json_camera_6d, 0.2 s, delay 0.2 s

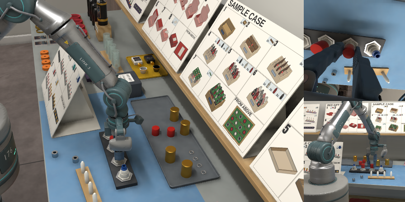R -111 186 1224, -3 84 55, 14 54 -83, 29. Base. Camera 881, 2 -84 -54
{"arm": {"position": [-0.111, 0.186, 1.224], "rotation": [0.989, -0.053, 0.135, 0.142, 0.544, -0.827], "gripper": 0.029}, "base": [0.000, 0.000, 0.000]}

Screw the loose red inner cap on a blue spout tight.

{"arm": {"position": [-0.113, 0.187, 1.224], "rotation": [0.998, 0.007, 0.057, 0.044, 0.546, -0.837], "gripper": 0.000}, "base": [0.000, 0.000, 0.000]}
